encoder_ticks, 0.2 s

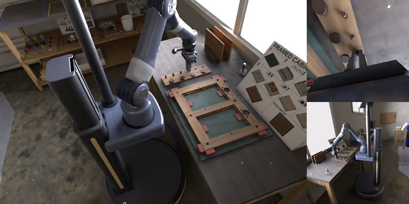R joints -34 47 86 0 47 35, 452 263 36, 0 0 -100, 1 100 0, 10. Torso joints 488. Base. Camera 5 -637 846, 14 66 -74, 94 -32 -10
1663,2586,3025,2047,2582,2443,10,488,0,0,2048

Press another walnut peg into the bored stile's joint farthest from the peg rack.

1663,2586,3025,2047,2582,2443,0,488,0,0,2048
